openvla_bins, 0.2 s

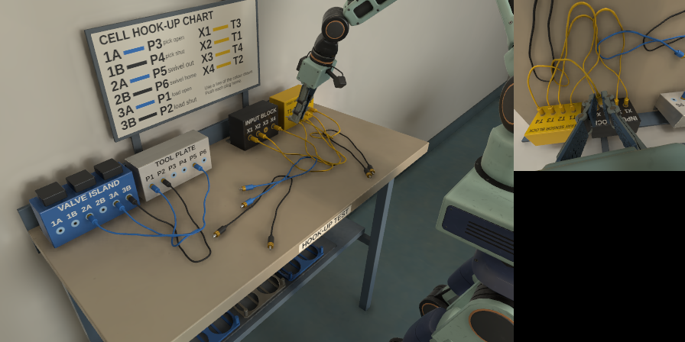R 122 -166 1149, -25 69 68, -57 46 -68, 13. Base. Camera 620, -4 -83 -55

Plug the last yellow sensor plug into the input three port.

105 143 142 129 151 144 0 128 128 128
